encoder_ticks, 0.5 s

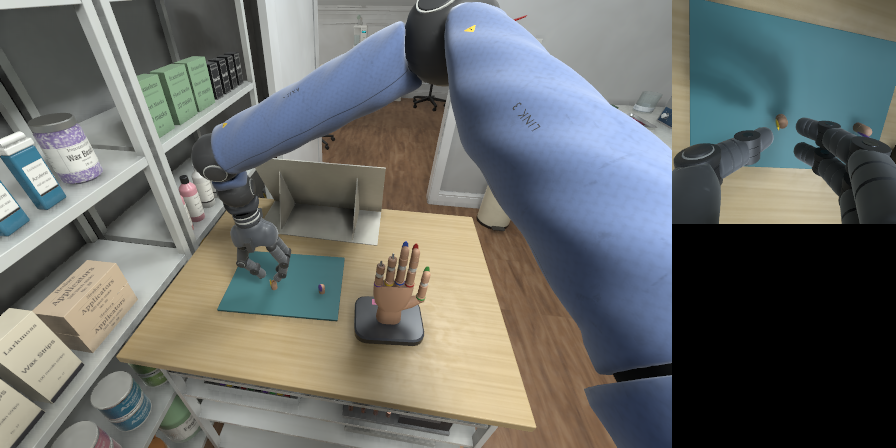R joints 110 -4 -121 92 -66 17 -84, 724 157 960, 3 -13 -99, -6 -99 13, 23, tips 0 -24 177, 15 22 178, -15 22 178. Torso joints 740. Camera 144 -4 1569, 79 -2 -62, -3 -100 0
3297,2005,676,3089,1302,2244,1094,23,0,-24,177,15,22,178,-15,22,178,740

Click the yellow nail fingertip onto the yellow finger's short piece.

3269,1999,654,3089,1325,2207,1063,24,0,-24,177,15,23,178,-15,23,178,741
